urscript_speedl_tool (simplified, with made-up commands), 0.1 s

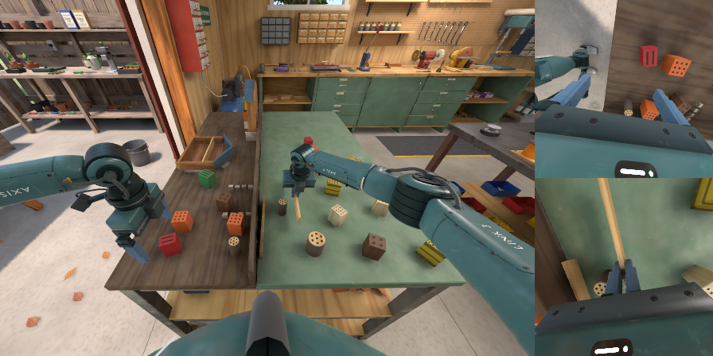R 108 513 518, 0 98 22, 100 0 0, 7. L -271 398 263, 0 100 0, 1 0 100, 110. Base. Head 0 40. Camera 586, 0 64 77, 100 0 0

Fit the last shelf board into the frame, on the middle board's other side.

right: speedl(in_tool([0.016, 0.000, -0.174, 0.00, 0.00, 0.00]), a=5)
right: rq_move(254)
left: speedl(in_tool([0.000, 0.000, 0.000, 0.00, 0.00, 0.00]), a=5)
left: rq_move(0)
set_base([0.000, 0.000, 0.00])
set_head([0.00, 0.00])
